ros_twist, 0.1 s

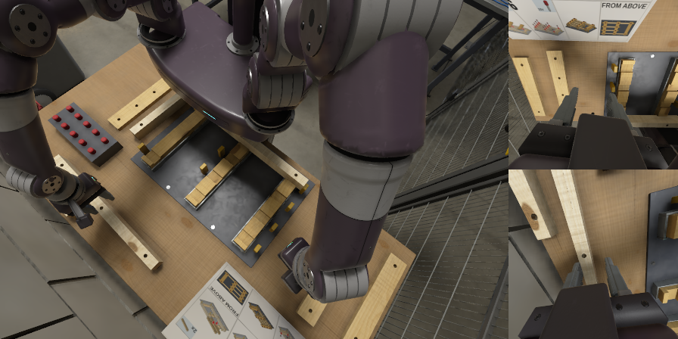R 502 -37 89, -1 0 -100, -100 4 1, 44. L 299 459 231, 0 1 -100, -19 -98 -1, 55. Base. Camera 366 353 768, -31 -18 -93, -64 77 7

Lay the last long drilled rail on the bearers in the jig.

right_twist: {linear: {x: 0.034, y: -0.017, z: -0.028}, angular: {x: 0.00, y: -0.01, z: 0.05}}
right_gripper: {position: 0.044}
left_twist: {linear: {x: 0.000, y: 0.000, z: 0.000}, angular: {x: 0.00, y: 0.00, z: 0.00}}
left_gripper: {position: 0.055}
cmd_vel: {linear: {x: 0.000, y: 0.000}, angular: {z: 0.00}}
